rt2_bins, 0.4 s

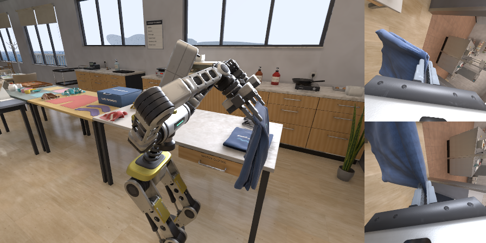R 460 -105 1216, 71 0 -71, 71 0 71, 8. L 459 101 1217, 71 1 -71, 71 0 71, 8. Base. Camera 472 -762 1448, -38 85 -37, 91 42 1

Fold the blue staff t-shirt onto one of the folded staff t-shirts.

0 128 129 128 128 128 128 240 128 129 128 128 128 128 238 128 128 110
